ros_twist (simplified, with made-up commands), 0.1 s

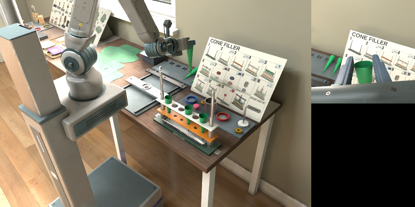R 449 -257 346, 96 1 -27, 10 -95 30, 34. Base. Camera -470 -913 832, 59 57 -58, 66 -75 -7

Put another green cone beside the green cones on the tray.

twist: {linear: {x: -0.222, y: -0.051, z: -0.034}, angular: {x: 0.35, y: -0.45, z: 0.11}}
gripper: {position: 0.030}
cmd_vel: {linear: {x: 0.000, y: 0.000}, angular: {z: 0.00}}
